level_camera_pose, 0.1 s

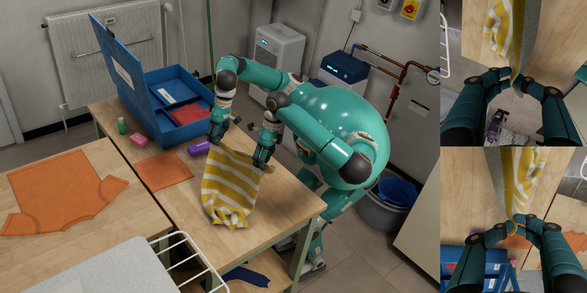R 25 892 1096, -10 99 -12, -60 -16 -78, 0, tips 0 -7 142, 12 7 144, -12 8 144. L 181 894 978, -10 99 -13, 60 16 78, 0, tips 0 8 142, 12 -11 145, -12 -9 144. Base. Camera 1925, 3 64 77, 100 -4 0
R506723524490599488440484422000t500500500i500500500m500500500 L545723495490599487560516578000t500500500i500500500m500500500 B500500500

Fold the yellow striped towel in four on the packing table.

R508715525485598485436478427000t500522485i500481490m500480491 L545716494485597483564523573000t500477485i500523489m500519491
